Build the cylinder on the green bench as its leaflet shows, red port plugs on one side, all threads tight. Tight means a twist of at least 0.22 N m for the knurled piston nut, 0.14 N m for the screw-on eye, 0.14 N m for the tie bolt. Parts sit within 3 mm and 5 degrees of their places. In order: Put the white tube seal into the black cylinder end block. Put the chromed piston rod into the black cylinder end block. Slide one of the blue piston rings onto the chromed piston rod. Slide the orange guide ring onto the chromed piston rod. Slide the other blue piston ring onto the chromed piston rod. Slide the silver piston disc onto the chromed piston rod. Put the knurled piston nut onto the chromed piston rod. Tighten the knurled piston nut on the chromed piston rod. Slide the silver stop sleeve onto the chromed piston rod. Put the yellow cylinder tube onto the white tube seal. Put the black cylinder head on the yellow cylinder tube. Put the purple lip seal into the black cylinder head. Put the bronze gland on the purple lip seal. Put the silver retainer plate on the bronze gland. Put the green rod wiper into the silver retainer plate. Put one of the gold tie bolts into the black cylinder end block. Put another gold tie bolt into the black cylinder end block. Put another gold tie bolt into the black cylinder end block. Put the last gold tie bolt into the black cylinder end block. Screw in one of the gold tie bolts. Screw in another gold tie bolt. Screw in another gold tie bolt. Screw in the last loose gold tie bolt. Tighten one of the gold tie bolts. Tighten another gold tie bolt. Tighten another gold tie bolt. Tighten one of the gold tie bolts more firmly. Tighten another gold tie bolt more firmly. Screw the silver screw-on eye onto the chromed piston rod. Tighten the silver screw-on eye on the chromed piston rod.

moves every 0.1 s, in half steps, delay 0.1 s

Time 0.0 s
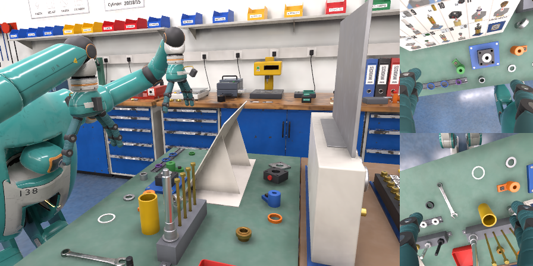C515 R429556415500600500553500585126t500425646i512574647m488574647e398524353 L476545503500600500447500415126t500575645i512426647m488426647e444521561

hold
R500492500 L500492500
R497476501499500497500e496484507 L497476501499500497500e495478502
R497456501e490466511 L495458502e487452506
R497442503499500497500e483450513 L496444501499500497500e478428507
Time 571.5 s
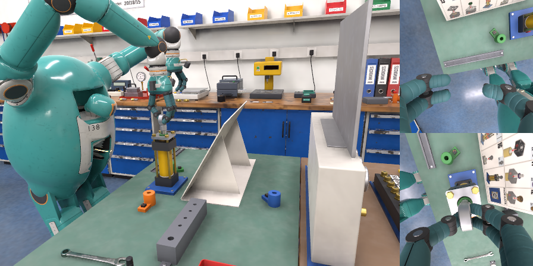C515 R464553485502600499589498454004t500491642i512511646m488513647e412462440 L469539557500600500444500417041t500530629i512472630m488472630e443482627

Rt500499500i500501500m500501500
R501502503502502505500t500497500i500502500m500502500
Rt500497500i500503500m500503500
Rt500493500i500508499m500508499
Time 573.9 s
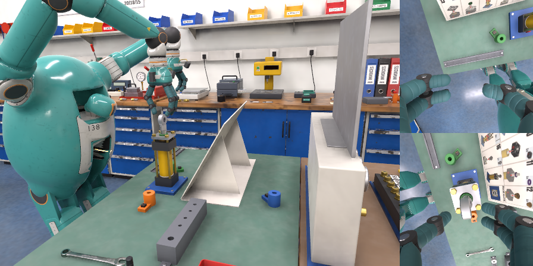C515 R463544485500600500588500453044t500469645i512530647m488530647e411461439 L469540557500600500444500417041t500530629i512472630m488472630e443482627

R463486447
R451496426
R442498415
R439496414e431492430
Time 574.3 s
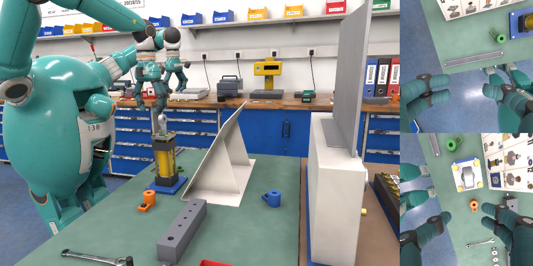C515 R454541472500600501588500453044t500469645i512530647m488530647e402457429 L469540557500600500444500417041t500530629i512472630m488472630e443482627

R438496415e425494434
R440496416e425504434
R440498416e426524426
R440494414e419536422
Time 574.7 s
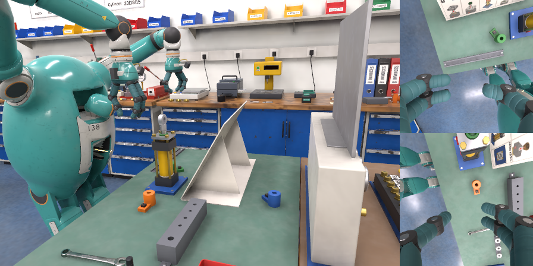C515 R440540454500600501588500453044t500469645i512530647m488530647e385457414 L469540557500600500444500417041t500530629i512472630m488472630e443482627

R439496414e417538434
R441496419e415544439
R444500428e423552446
R455502440e437544462
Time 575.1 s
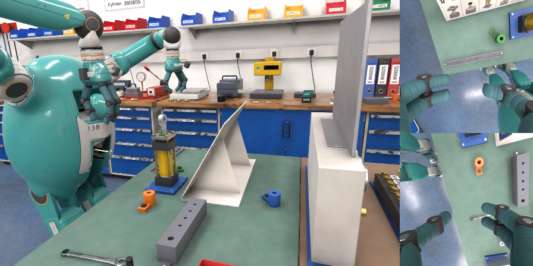C515 R429539437500600501588500453044t500469645i512530647m488530647e366466398 L469540557500600500444500417041t500530629i512472630m488472630e443482627

R470500458e456528479
R484500478
hold
hold
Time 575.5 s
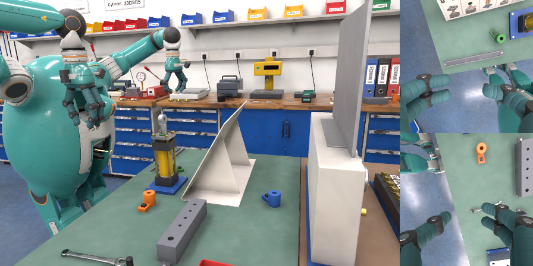C515 R421540427500600501588501453044t500469645i512530647m488530647e356473392 L469540557500600500444500417041t500530629i512472630m488472630e443482627

hold
hold
hold
hold
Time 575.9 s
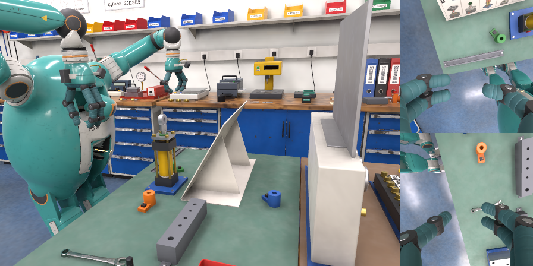C515 R421540427500600500588501453044t500469645i512530647m488530647e356473392 L469540557500600500444500417041t500530629i512472630m488472630e443482627

hold
hold
hold
hold
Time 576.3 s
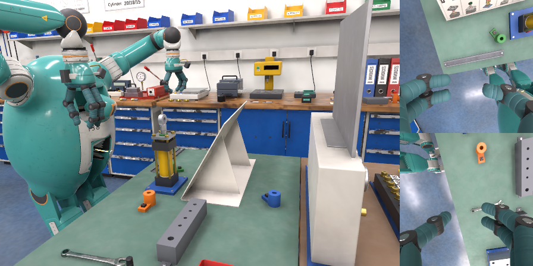C515 R421540427500600500588501453044t500469645i512530647m488530647e356473392 L469540557500600500444500417041t500530629i512472630m488472630e443482627

done
